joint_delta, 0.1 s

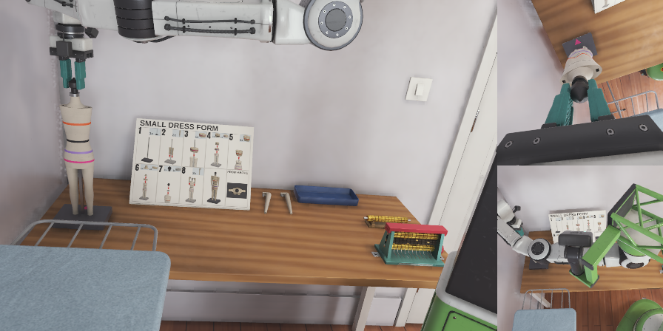R joints -38 84 79 44 -78 -94 -123, 969 145 431, 0 0 -100, -88 -47 0, 26. Torso joints 570. Base. Camera -2 776 683, 48 -79 -38, -82 -56 10

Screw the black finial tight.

R501504511497489504780474 B500500500
